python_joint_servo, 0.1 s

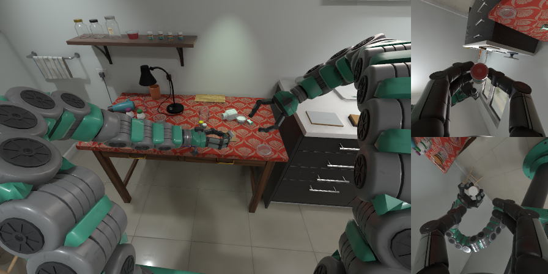R joints 28 11 -9 16 57 37 103, 580 -124 336, -22 76 -62, -56 -61 -56, 46, tips 0 -32 145, 12 31 146, -12 31 146. L joints 4 8 24 33 -121 -13 -52, 562 -13 260, 34 -91 -23, 92 37 -13, 19, tips 0 19 144, 12 -17 146, -12 -18 146. Camera 33 9 738, 74 8 -67, 11 -99 0
right.servo_j([0.492, 0.195, -0.151, 0.285, 0.996, 0.648, 1.791])
right.gripper.move(0.046)
right.move_thumb(0.000, -0.032, 0.145)
right.move_index(0.012, 0.031, 0.146)
right.move_middle(-0.012, 0.031, 0.146)
left.servo_j([0.076, 0.141, 0.423, 0.582, -2.106, -0.229, -0.914])
left.gripper.move(0.019)
left.move_thumb(0.000, 0.019, 0.144)
left.move_index(0.012, -0.017, 0.146)
left.move_middle(-0.012, -0.018, 0.146)

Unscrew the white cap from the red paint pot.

right.servo_j([0.452, 0.193, -0.167, 0.299, 1.014, 0.635, 1.838])
left.servo_j([0.081, 0.140, 0.436, 0.588, -2.148, -0.229, -1.024])
left.gripper.move(0.005)
left.move_thumb(0.000, -0.007, 0.132)
left.move_index(0.012, 0.005, 0.137)
left.move_middle(-0.012, 0.006, 0.136)
